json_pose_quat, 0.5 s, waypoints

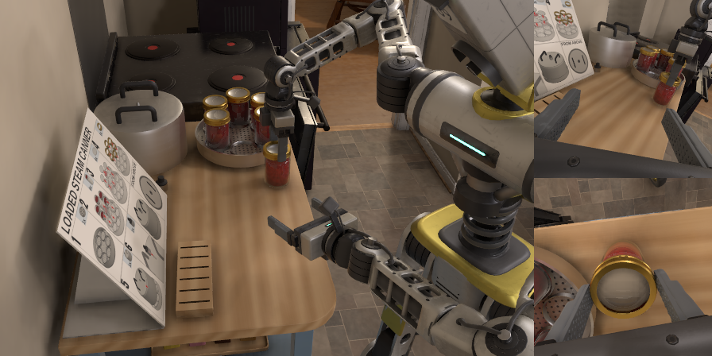R 141 -509 104, 0 -1 -100, 33 94 0, 70. L 310 -203 178, 0 -98 -18, -100 0 0, 94. Base. Camera 840 490 891, -45 -67 -59, -83 55 1
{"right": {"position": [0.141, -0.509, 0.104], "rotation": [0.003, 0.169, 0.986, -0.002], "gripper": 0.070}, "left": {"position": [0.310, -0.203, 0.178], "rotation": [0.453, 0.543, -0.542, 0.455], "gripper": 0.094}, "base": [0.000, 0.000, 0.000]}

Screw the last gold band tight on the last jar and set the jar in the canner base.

{"right": {"position": [0.141, -0.509, 0.101], "rotation": [0.001, 0.170, 0.985, -0.002], "gripper": 0.057}}
